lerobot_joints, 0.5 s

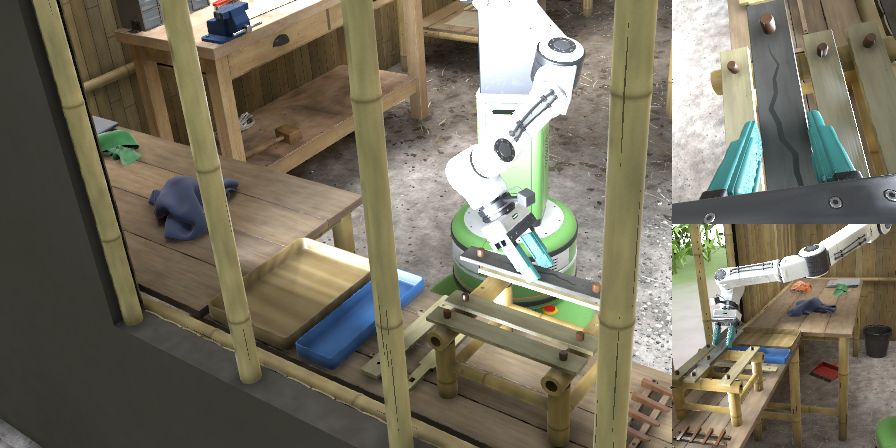R joints -44 73 90 62 -36 -83 85, 956 233 257, 21 59 -78, 94 -33 0, 43. Torso joints 582. Camera 2348 442 1190, -79 -35 -50, -34 93 -11
{"j1.pos": -43.8, "j2.pos": 72.9, "j3.pos": 90.2, "j4.pos": 61.7, "j5.pos": -36.0, "j6.pos": -83.1, "j7.pos": 85.2, "grip.pos": 46, "t1.pos": 582.1}

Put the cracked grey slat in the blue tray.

{"j1.pos": -44.6, "j2.pos": 73.2, "j3.pos": 91.4, "j4.pos": 65.5, "j5.pos": -36.2, "j6.pos": -83.0, "j7.pos": 85.3, "grip.pos": 35, "t1.pos": 582.2}
